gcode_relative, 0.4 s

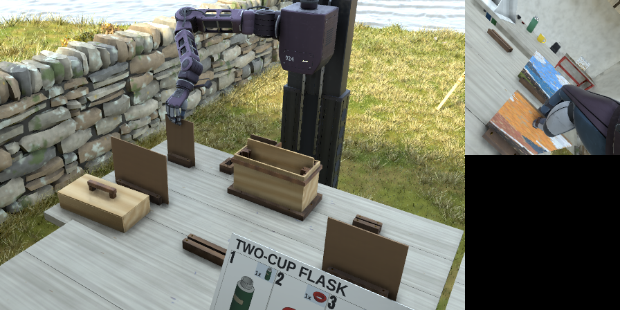R 472 -293 172, 9 1 -100, 100 2 9, 0, tips 13 31 104, 18 41 105, 4 41 105, -12 40 103, -23 40 92. Base. Camera 1672 655 893, -75 -45 -49, -52 86 1

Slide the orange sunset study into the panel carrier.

G91 G1 X-0.3 Y0.3 Z16.7
